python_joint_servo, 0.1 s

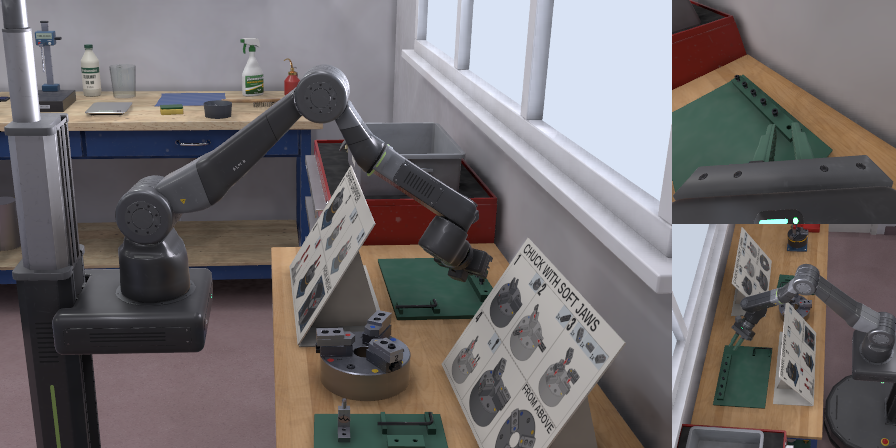R joints 8 61 61 69 49 76, 764 41 88, 50 64 -58, 78 -62 0, 22. Torso joints 525. Base. Camera 332 -1647 805, 6 94 -33, 100 -6 1
arm.servo_j([0.133, 1.071, 1.064, 1.212, 0.850, 1.319])
arm.gripper.move(0.022)
torso.move(0.525)
base.move(0.000, 0.000, 0.000)

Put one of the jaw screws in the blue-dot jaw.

arm.servo_j([0.087, 1.115, 1.021, 1.245, 0.853, 1.292])
